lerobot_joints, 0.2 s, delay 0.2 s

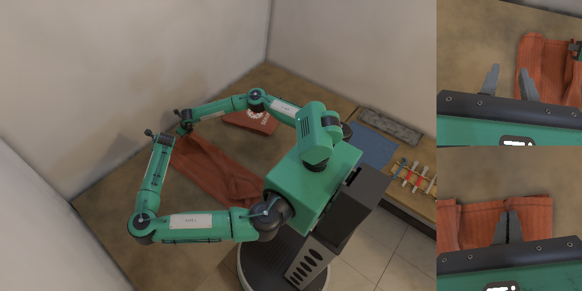R joints 89 0 -112 48 -92 60 46, 805 11 47, 33 0 -94, 12 -99 4, 2. L joints 91 48 -90 102 68 -70 -124, 696 237 193, 49 -7 -87, -4 -100 5, 33. Torso joints 607. Base. Camera -82 602 1242, 44 -44 -78, -73 -68 -3
{"right_j1.pos": 88.7, "right_j2.pos": 0.2, "right_j3.pos": -111.9, "right_j4.pos": 48.1, "right_j5.pos": -92.1, "right_j6.pos": 59.7, "right_j7.pos": 45.5, "right_grip.pos": 2, "left_j1.pos": 90.8, "left_j2.pos": 48.2, "left_j3.pos": -89.8, "left_j4.pos": 101.7, "left_j5.pos": 68.2, "left_j6.pos": -70.3, "left_j7.pos": -124.3, "left_grip.pos": 30, "t1.pos": 607.3, "forward.pos": 0.0, "left.pos": 0.0, "turn_left.pos": 0.0}

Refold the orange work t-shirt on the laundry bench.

{"right_j1.pos": 87.1, "right_j2.pos": -3.7, "right_j3.pos": -114.4, "right_j4.pos": 42.3, "right_j5.pos": -94.6, "right_j6.pos": 60.4, "right_j7.pos": 52.1, "right_grip.pos": 0, "left_j1.pos": 90.8, "left_j2.pos": 48.2, "left_j3.pos": -89.8, "left_j4.pos": 101.7, "left_j5.pos": 68.2, "left_j6.pos": -70.3, "left_j7.pos": -124.3, "left_grip.pos": 30, "t1.pos": 607.3, "forward.pos": 0.0, "left.pos": 0.0, "turn_left.pos": 0.0}
